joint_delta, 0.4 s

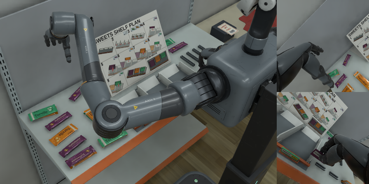R joints -38 -1 -17 144 -8 -67 -2, 360 -239 105, 6 -2 -100, 100 3 6, 0, tips 16 39 123, 24 54 124, 6 54 124, -14 42 56. L joints 31 86 -10 106 84 -73 17, 587 400 398, 1 0 -100, -98 18 -1, 96, tips 17 13 122, 29 -106 123, 6 -107 125, -18 -107 121. Torso joints 798. Base. Camera -307 838 1194, 50 -47 -73, -66 -75 3

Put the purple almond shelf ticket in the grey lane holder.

R497469483499476496481500t504522490i499489496m500490495r500500500 L497500502497502502497500t500500500 B500500500
